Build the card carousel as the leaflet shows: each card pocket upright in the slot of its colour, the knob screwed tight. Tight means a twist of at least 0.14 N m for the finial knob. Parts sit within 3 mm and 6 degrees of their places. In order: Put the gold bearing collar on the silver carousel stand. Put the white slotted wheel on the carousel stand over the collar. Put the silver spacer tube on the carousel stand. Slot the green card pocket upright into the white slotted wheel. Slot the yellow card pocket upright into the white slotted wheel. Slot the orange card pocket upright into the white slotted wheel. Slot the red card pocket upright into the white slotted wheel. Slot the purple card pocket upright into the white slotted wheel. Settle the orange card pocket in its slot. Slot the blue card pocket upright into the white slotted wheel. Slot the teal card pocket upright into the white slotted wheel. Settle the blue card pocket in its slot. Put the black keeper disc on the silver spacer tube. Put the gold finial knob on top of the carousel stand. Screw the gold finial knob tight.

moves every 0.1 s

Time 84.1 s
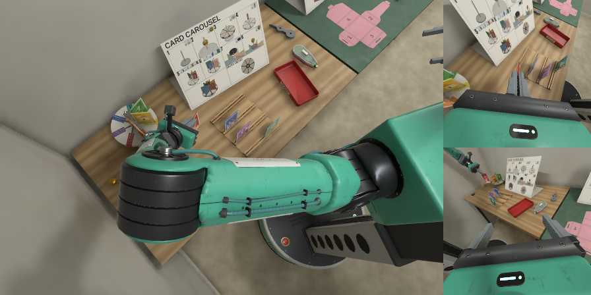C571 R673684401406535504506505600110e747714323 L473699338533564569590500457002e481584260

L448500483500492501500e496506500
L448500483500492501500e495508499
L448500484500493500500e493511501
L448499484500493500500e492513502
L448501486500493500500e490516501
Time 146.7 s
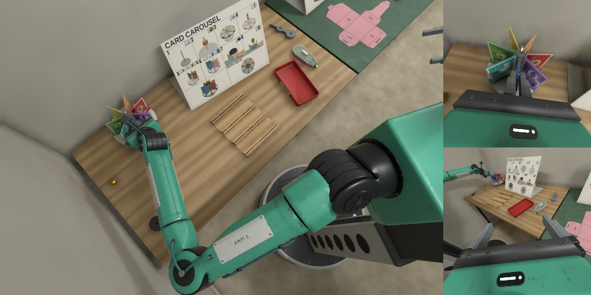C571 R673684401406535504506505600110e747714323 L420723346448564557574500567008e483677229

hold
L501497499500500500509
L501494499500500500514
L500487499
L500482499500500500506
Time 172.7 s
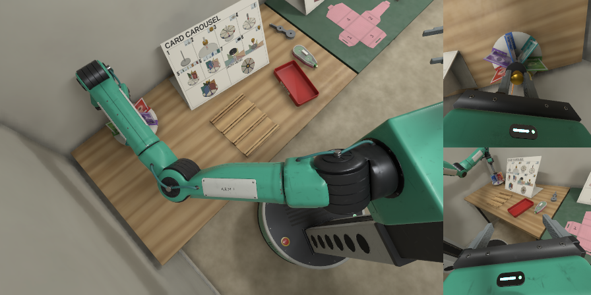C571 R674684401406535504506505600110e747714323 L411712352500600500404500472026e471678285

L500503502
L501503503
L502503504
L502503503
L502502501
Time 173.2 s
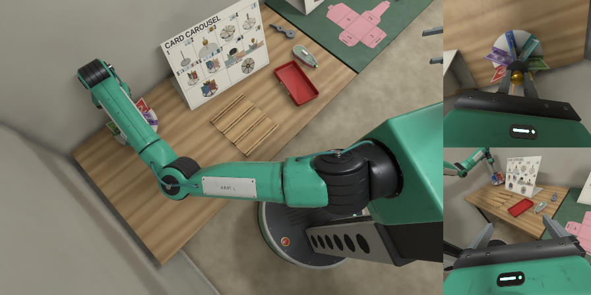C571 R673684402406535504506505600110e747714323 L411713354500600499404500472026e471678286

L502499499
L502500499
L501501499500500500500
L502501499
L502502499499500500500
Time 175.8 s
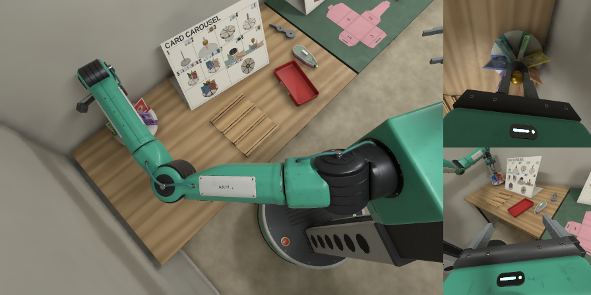C571 R673684401406535504506505600110e747714323 L411713354500600499446501584026e468672283

L502501499501546500500
L502501499500545500500
L502501499500546500500
L502500499500546500500
L502500499500535500500
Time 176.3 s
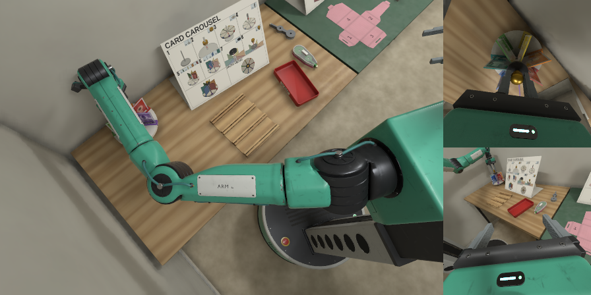C571 R673684401406535504506505600110e747714323 L411713354500600499530501595026e467668281

L502500499500517500500
hold
hold
L502499499500478500515
L502500498500457500511
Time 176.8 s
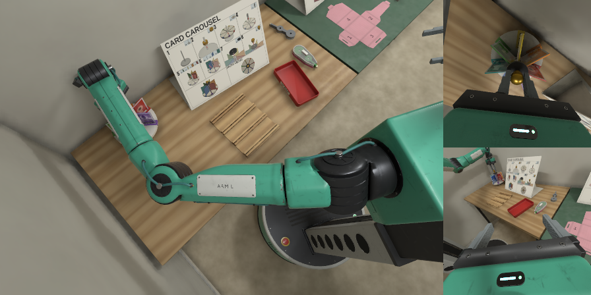C571 R673684401406535504506505600110e747714323 L411713354500600499532501595032e467668281

L502500498500450500500
L501499499500449500500
L501498500500449500500
L501499499500450499500
L501499499500450500500e503509506
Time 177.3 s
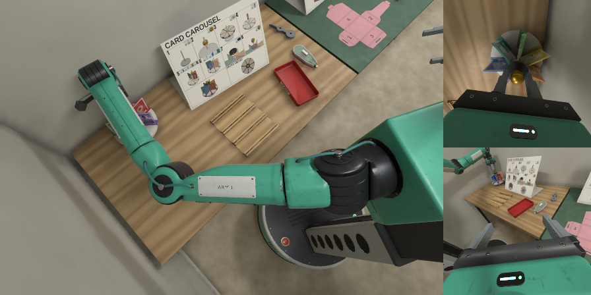C571 R673684401406535504506505600110e747714323 L411714354501600499440501580037e468670281

L501499499499450500500
L501498499500450500500
L501498499500450500500
L502499499500450500500
L501499500500454500500
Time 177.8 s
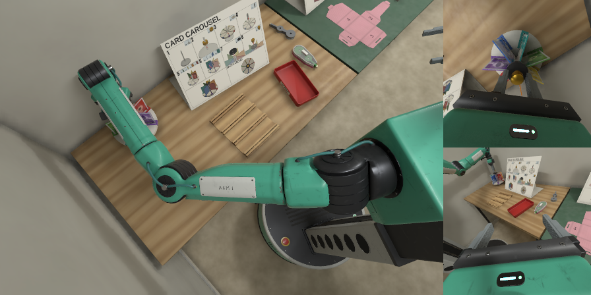C571 R673684401406535504506505600110e747714323 L411714354500600499400500497037e469674283

L501498499500471500500
hold
L501499499
hold
L501499500500503500482
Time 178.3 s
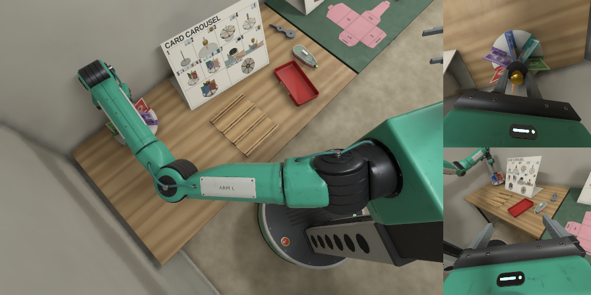C571 R673684401406535504506505600110e747714323 L411714354500600499404500471037e470675284

L501499499500519500500
L501499499500537500500
L501499499500545500500
L501499499500546500500
L501500499500545500492
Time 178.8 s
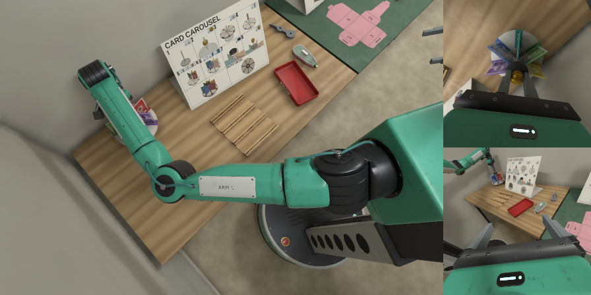C571 R673684401406535504506505600110e747714323 L411714354501600499406501534027e468672283

L501501499500546500500
L501501499500546500500
L501501499500545500500
L501501499501545500500
L501501499501546500500
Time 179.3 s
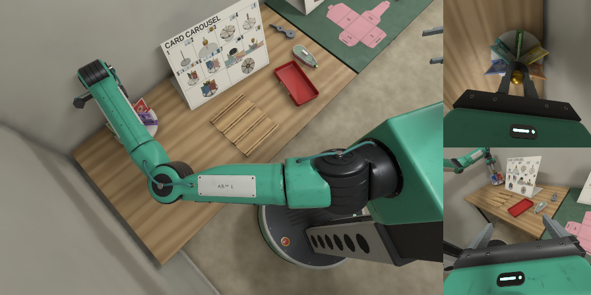C571 R673684401406535504506505600110e747714323 L411714354501600499466501594026e467669281

L501501499500546500500
L501501499500546500500
L501501499501545500500
L501501499501530500500
hold
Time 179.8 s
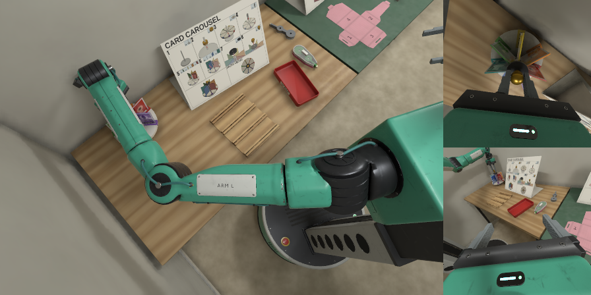C571 R673684402406535504506505600110e747714323 L411714354501600499542501591026e467666280

L501501499500502500500
hold
L501499499500498500515
L501500499500482500510
L501500499500462500500
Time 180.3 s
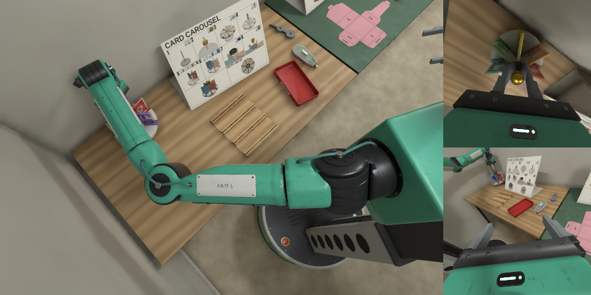C571 R673684401406535504506505600110e747714323 L411714354500600499534501594036e467667280

L501499499500452500500
L501499499500450500500
L501499499500450500500
L502498499499449500500
L502498499499450500500
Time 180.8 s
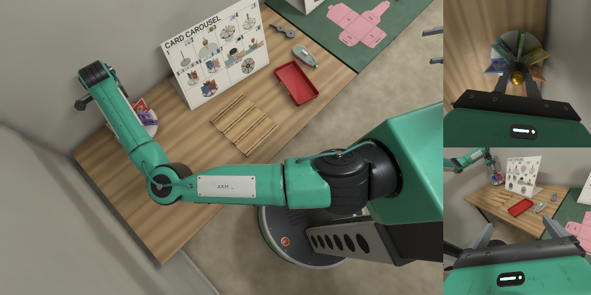C571 R673684401406535504506505600110e747714323 L411714354501600499443501582036e467669281

L501498499500450500500e503508504
L500498499500450500500
L501498499500450500500
L501498500500450500500
L501499499500451500500
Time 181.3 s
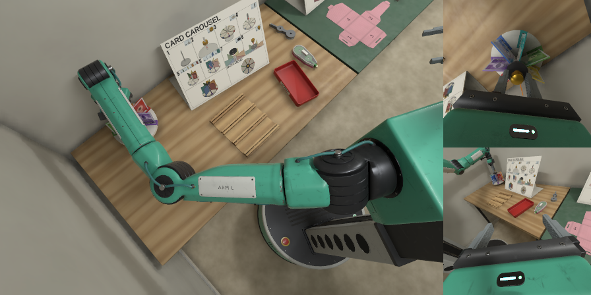C571 R673684401406535504506505600110e747714323 L411714354500600499400500501036e468672282

L501499499500467500500
L501499499500487500500
hold
hold
L502499499500502500483
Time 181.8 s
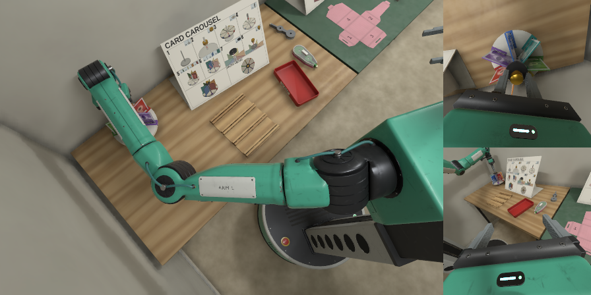C571 R673684401406535504506505600110e747714323 L411714354500600500404500471036e469673282

L502499499500516500500
L501498499500534500500
L501498500500544500500
L501499500500546500500
L501500500500546500492
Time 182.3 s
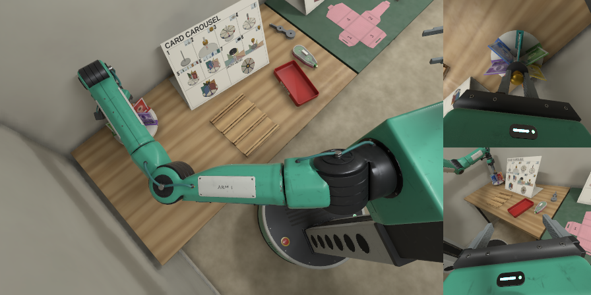C571 R673684401406535504506505600110e747714323 L411714354501600499405501531027e468670282

L501500500500546500500
L501501499501546500500
L501501499501546500500
L501501499500546500500
L501501499500545500500
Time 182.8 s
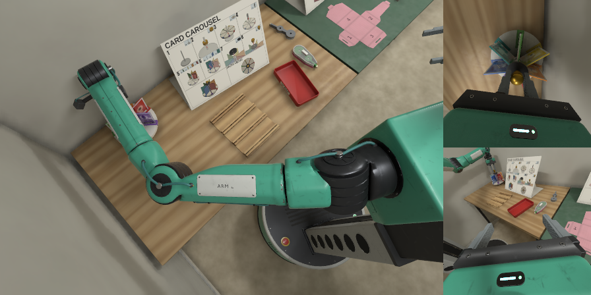C571 R673684401406535504506505600110e747714323 L411714354501600499464501593026e467667281

L501501499500545500500
L501501499500546500500
L501501499501546500500
L501501499501534500500
L501501499500515500500
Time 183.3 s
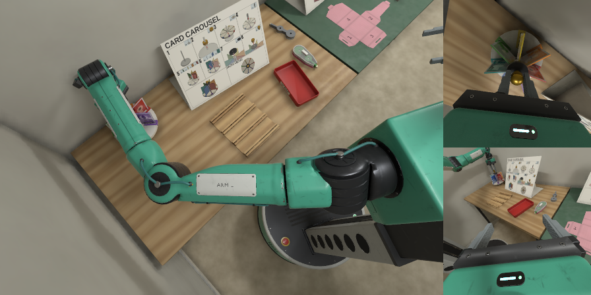C571 R673684401406535504506505600110e747714323 L411714354501600499542501591026e466665280

hold
hold
L501500499500478500514
L501500498500456500510
L501499498500449500500
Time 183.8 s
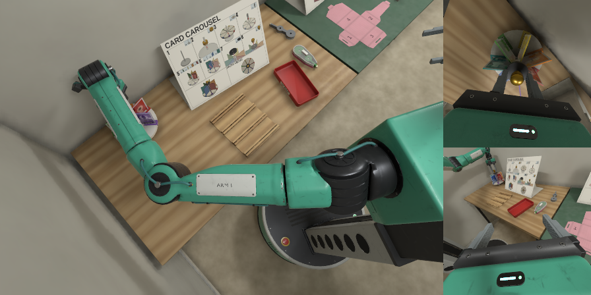C571 R673684401406535504506505600110e747714323 L411714354501600499514501599038e466666280

L501498499500449500500
L502498499500450500500
L502498499499450500500
L501498499499450500500
L501498500500449500500
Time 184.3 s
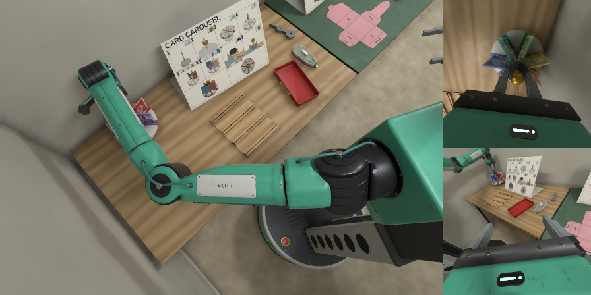C571 R673684401406535504506505600110e747714323 L411714354501600499426501567036e467667280

L501498499500450500500
L501498499500450500500e503509505
L501498499500450500500
L502499499500453500500
L502499499499471500500
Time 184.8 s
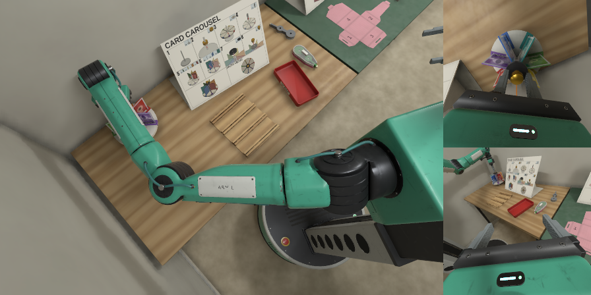C571 R673684401406535504506505600110e747714323 L411714354500600499402500480036e468671281

L501498499500490500500
hold
hold
L501499500500504500483
L501499500500520500500
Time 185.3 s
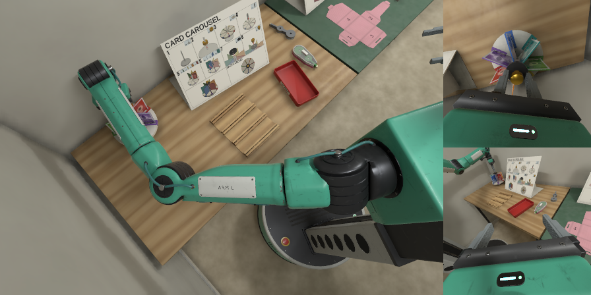C571 R673684401406535504506505600110e747714323 L411714354500600499404500473029e468671282

L501499500500537500500
L501499499500544500500
L501500499500546500500
L501501499500546500492
L501501499500545500500
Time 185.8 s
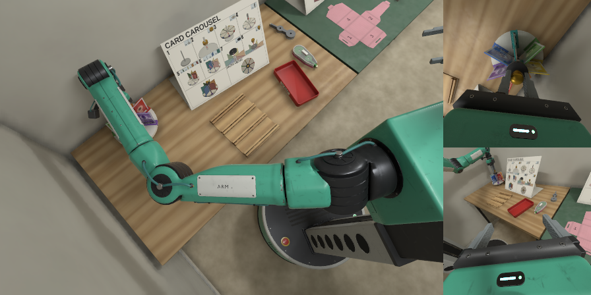C571 R673684401406535504506505600110e747714323 L411714354500600499414501550026e467668281

L501501499500546500500
L501501499500546500500
L501501499500545500500
L501501499501546500500
L501501499501546500500
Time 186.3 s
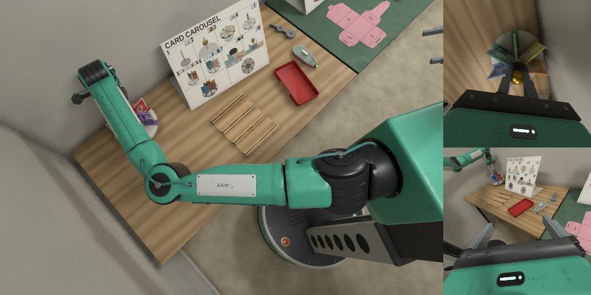C571 R673684401406535504506505600110e747714323 L411714354500600499484501599027e466666280

L501501499500546500500
L501501499500544500500
L501501499500530500500
hold
L501501498500502500500
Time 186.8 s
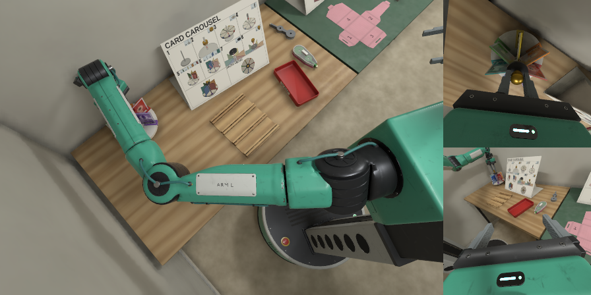C571 R673684401406535504506505600110e747714323 L411714354500600499544501590026e466664280

hold
L501499499500498500514
L501500499500482500510
L501500499500462500500
L501500499500452500500
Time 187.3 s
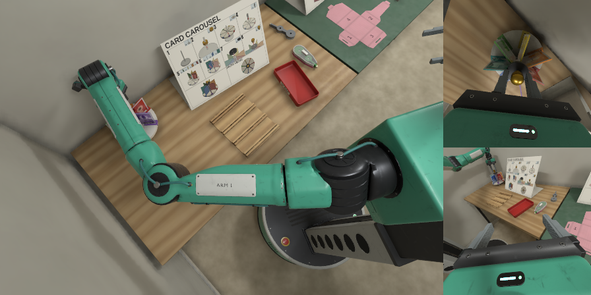C571 R673684401406535504506505600110e747714323 L411714354500600499517501599036e466665280

L501499499500450500500
L502498499500450500500
L502498499500449500500
L501498499500449500500
L501498499499450500500
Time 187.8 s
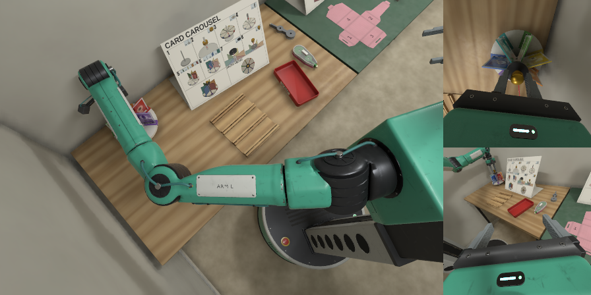C571 R673684401406535504506505600110e747714323 L411714354500600499428501570036e467666280

L501498499500450500500
L501499499500450500500
L501499499500450500500e503509505
L502499500500451500500
L501499499500467500500
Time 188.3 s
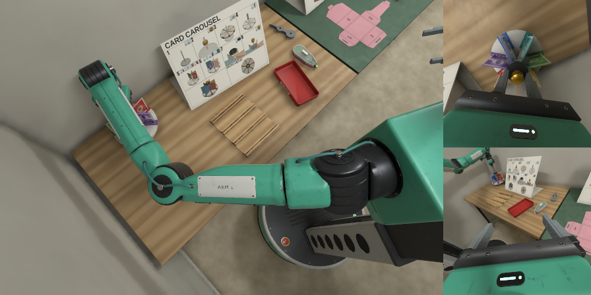C571 R673684401406535504506505600110e747714323 L411714354500600499402500482036e468670281

L501498499
L501498499500498500500
hold
L501499499500502500483
L501499500500516500500
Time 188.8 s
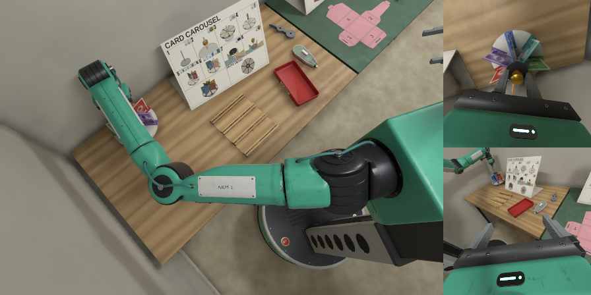C571 R673684401406535504506505600110e747714323 L411714354500600499404500472031e468670281

L501499500500534500500
L501499500500544500500
L501499499500546500500
L501500499500546500492
L501501499500546500500
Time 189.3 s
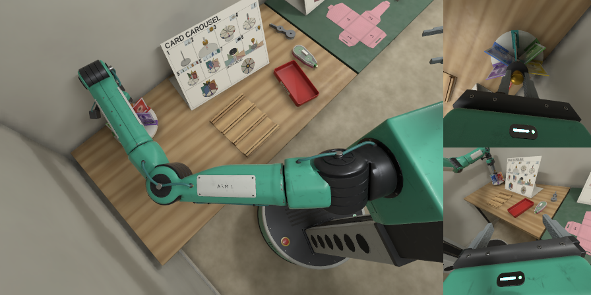C571 R673684401406535504506505600110e747714323 L411714354500600499412501548027e467667280

L501501500500545500500
L501501500500545500500
L501501500501546500500
L501501499501546500500
L501501499500545500500
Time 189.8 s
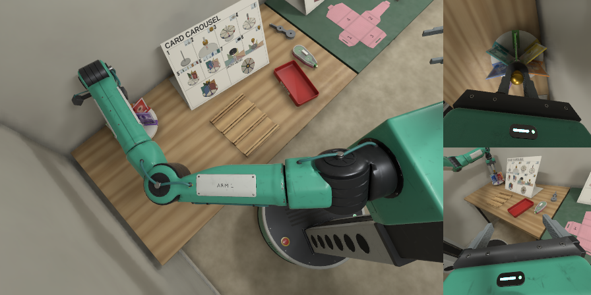C571 R673684401406535504506505600110e747714323 L411714354500600499480501598027e466665280

L501501499500546500500
L501501499500546500500
L501501499500533500500
L501501499500514500500
hold
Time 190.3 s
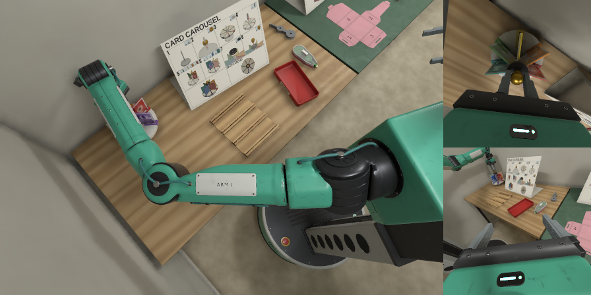C571 R673684401406535504506505600110e747714323 L411714354500600499544501590026e466664280

hold
L501500499500479500515
L501500499500457500510
L501499499500449500500
L501498499500449500500
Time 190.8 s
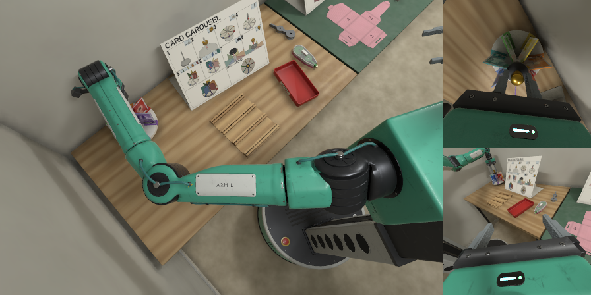C571 R673684401406535504506505600110e747714323 L411714354500600499494501600036e466665280

L501498499500450500500
L501498499500450500500
L502498499500450500500
L502498499500450500500
L501498499499450500500
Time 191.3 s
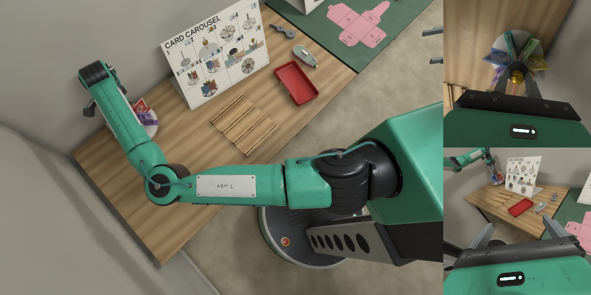C571 R673684401406535504506505600110e747714323 L411714354500600500415500552036e466666280

L501498499499450500500
L501498499500450500500
L501499499500454500500
L501499499500471500500
hold
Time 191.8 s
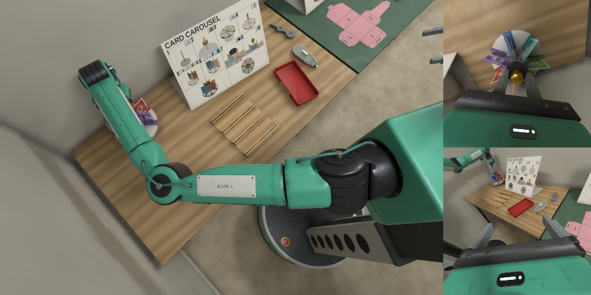C571 R673684401406535504506505600110e747714323 L411714354500600499404500473036e467668280

hold
hold
L501499499500511500483
L501499499500529500500
L501499500501541500500
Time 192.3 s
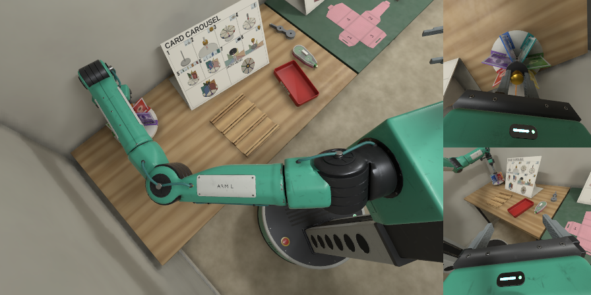C571 R673684401406535504506505600110e747714323 L411714354500600499400500492027e467667280

L501499500501545500500
L501499500500546500500
L501500499500546500492
L501500499500545500500
L501500499500546500500
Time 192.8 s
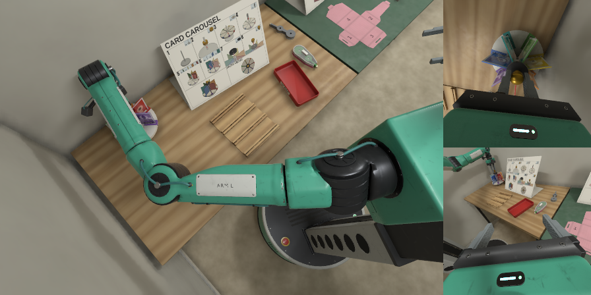C571 R673684401406535504506505600110e747714323 L411714354500600499430501571027e466665280

L501501499501546500500
L501501499500546500500
L501501499500546500500
L501501499501545500500
L501501499500545500500
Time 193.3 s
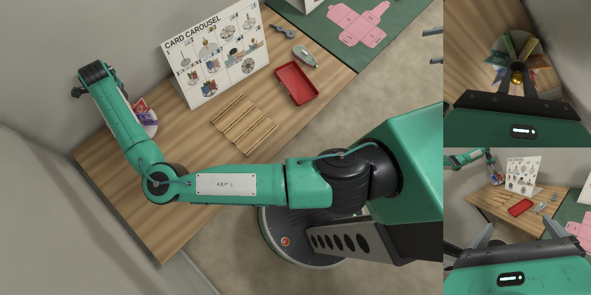C571 R673684401406535504506505600110e747714323 L411714354501600499510501600027e466663279

L501501499500539500500
L501501499500521500500
hold
hold
L501500499500478500515
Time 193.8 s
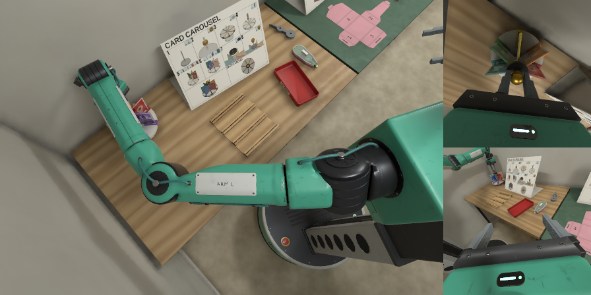C571 R673684401406535504506505600110e747714323 L411714354501600499545501590027e466663279

L501500499500457500510
L501500499500449500500
L501498499500449500500
L501497499500450500500
L502498499500450500500
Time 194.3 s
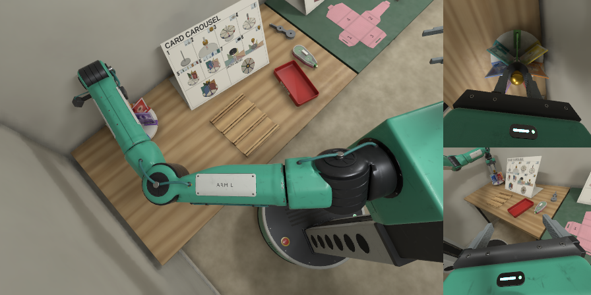C571 R673684401406535504506505600110e747714323 L411714354500600499457501590037e466664279

L502499499499449500500
L501498499499449500500
L501498500500450500500
L501498499500450500500
L502499499500450500500
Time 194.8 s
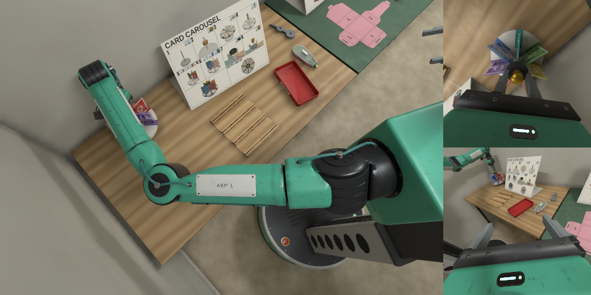C571 R673684401406535504506505600110e747714323 L411714354500600499401501516037e466665280

L502499499500454500500
L501498499500471500500
L500498499500490500500
hold
hold
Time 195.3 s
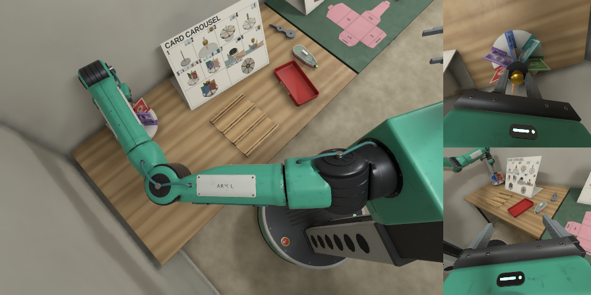C571 R673684401406535504506505600110e747714323 L411714354500600499404500471037e466666280

L501499499500503500483
L501499499500520500500
L501498499500537500500
L501498499500544500500
L501499499501546500500
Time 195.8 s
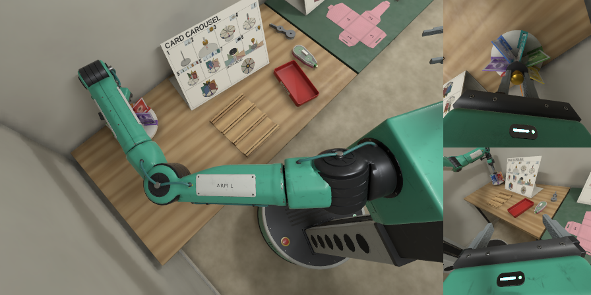C571 R673684401406535504506505600110e747714323 L411714354501600499402501517027e466665280

L501500499501546500492
L501500500500546501500
L501500500500545501500
L501501500500545500500
L501501499501546500500
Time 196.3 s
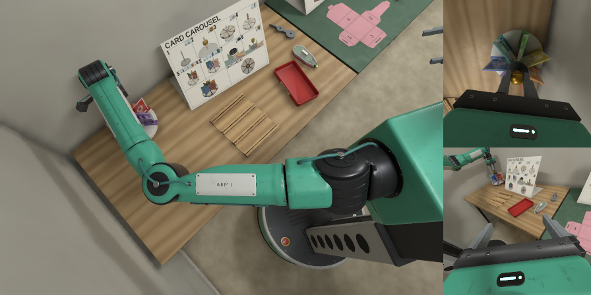C571 R673684401406535504506505600110e747714323 L411714354501600499450501587027e466663280

L501501499501546500500
L501501499500546500500
L500501499500546500500
L500501499500544500500
L500501499500530500500
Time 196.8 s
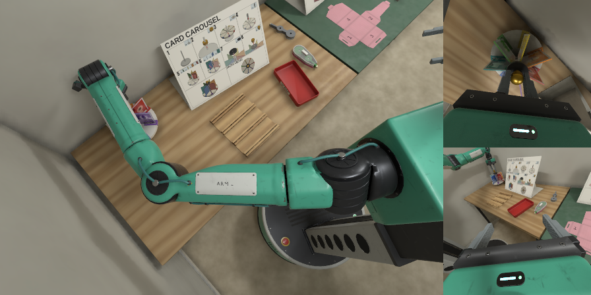C571 R673684401406535504506505600110e747714323 L411714354501600499535501594027e465662279

hold
hold
hold
L500500499500479500515
L501500499500457500510
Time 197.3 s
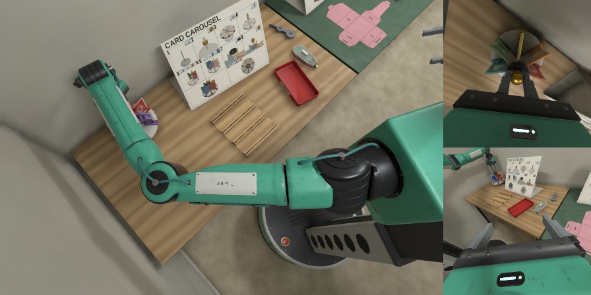C571 R673684401406535504506505600110e747714323 L411714354501600499533501595032e465662280

L501500499500449500500
L501498499500449500500
L502497499500450500500
L502498499500450500500
L501498499499450500500
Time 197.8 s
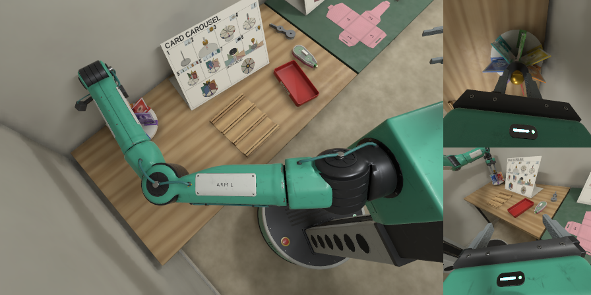C571 R673684401406535504506505600110e747714323 L411714354501600500441501580037e466663279

L501498499499450500500
L501498499500450500500
L502498499500450500500
L502498499500450500500
L501499499500453500500
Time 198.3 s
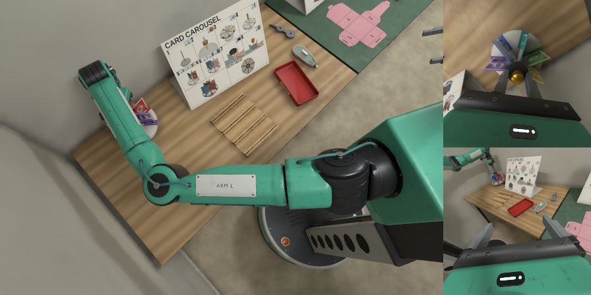C571 R673684401406535504506505600110e747714323 L411714354500600499400500497037e466665279

L501499499500471500500
L501499499500490500500
hold
hold
L501499500500504500483
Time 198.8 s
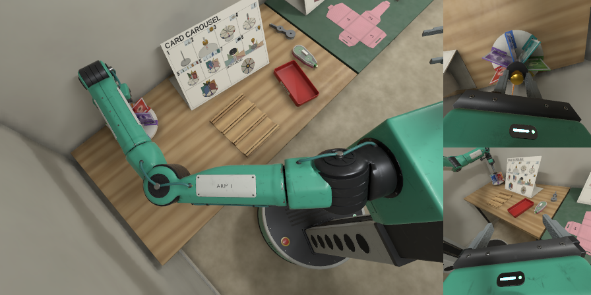C571 R673684401406535504506505600110e747714323 L411714353500600500404500471037e466665279

L501499500500520500500
L501499499500537500500
L501499499500544500500
L501499499500545500500
L501500499500546500492
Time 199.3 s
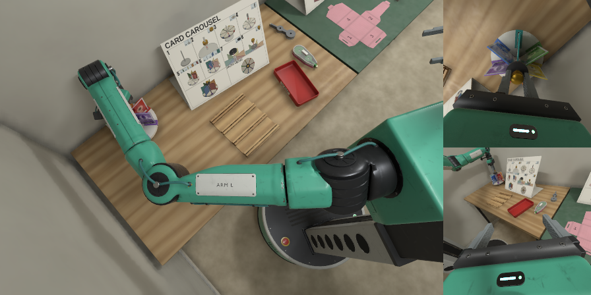C571 R673684401406535504506505600110e747714323 L411714354501600499406501534027e466664279

L501501499500546500500
L501501499501546500500
L501501499501545500500
L501501499500545501500
L500501499500546501500
